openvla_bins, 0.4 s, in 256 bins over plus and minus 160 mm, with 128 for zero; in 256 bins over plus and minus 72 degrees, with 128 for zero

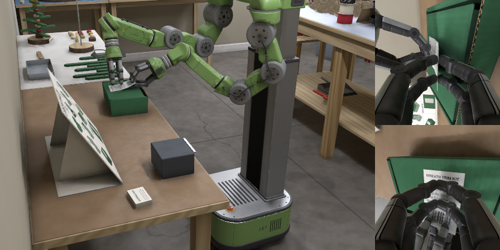R -305 -187 1883, 13 99 1, -27 3 96, 0, tips 19 -5 146, 18 4 146, -18 4 146, -18 -5 147. L -235 -193 1900, -86 50 -7, 40 77 50, 0, tips 18 7 146, 18 -6 146, -18 -6 146, -18 7 146. Base. Camera 1574, 1 -91 -42

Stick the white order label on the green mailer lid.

128 145 135 128 128 128 0 128 128 128 128 128 128 128 128 129 128 128 128 129 128 128 128 128 128 0 128 128 128 128 128 128 128 128 128 128 128 128 128 128 128
